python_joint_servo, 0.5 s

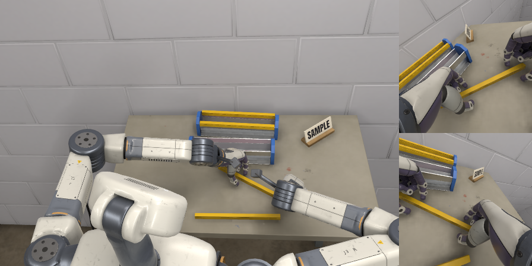R joints 105 72 -123 132 39 -63 109, 480 -274 15, 12 23 -97, 89 -45 0, 24, tips 15 19 124, 15 73 126, 6 43 74, -10 40 66, -21 39 60. L joints 87 10 -100 90 59 -49 71, 545 -146 16, -12 -23 -97, -89 45 0, 22, tips 15 -20 125, 15 -71 126, 6 -44 74, -10 -40 66, -22 -39 59. Torso joints 655. Camera -312 -242 1155, 66 17 -73, 16 -98 -8
right.servo_j([1.825, 1.253, -2.141, 2.310, 0.682, -1.103, 1.894])
right.gripper.move(0.024)
right.move_thumb(0.015, 0.019, 0.124)
right.move_index(0.015, 0.073, 0.126)
right.move_middle(0.006, 0.043, 0.074)
right.move_ring(-0.010, 0.040, 0.066)
right.move_little(-0.021, 0.039, 0.060)
left.servo_j([1.525, 0.179, -1.737, 1.570, 1.036, -0.860, 1.237])
left.gripper.move(0.022)
left.move_thumb(0.015, -0.020, 0.125)
left.move_index(0.015, -0.071, 0.126)
left.move_middle(0.006, -0.044, 0.074)
left.move_ring(-0.010, -0.040, 0.066)
left.move_little(-0.022, -0.039, 0.059)
torso.move(0.655)

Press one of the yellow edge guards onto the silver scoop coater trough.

right.servo_j([1.807, 1.253, -2.109, 2.304, 0.697, -1.112, 1.880])
right.gripper.move(0.002)
right.move_thumb(0.015, 0.030, 0.124)
right.move_index(0.016, 0.055, 0.124)
left.servo_j([1.529, 0.178, -1.733, 1.567, 1.045, -0.863, 1.231])
left.gripper.move(0.002)
left.move_thumb(0.015, -0.030, 0.124)
left.move_index(0.016, -0.055, 0.125)
left.move_ring(-0.010, -0.040, 0.065)
left.move_little(-0.021, -0.039, 0.059)
torso.move(0.654)
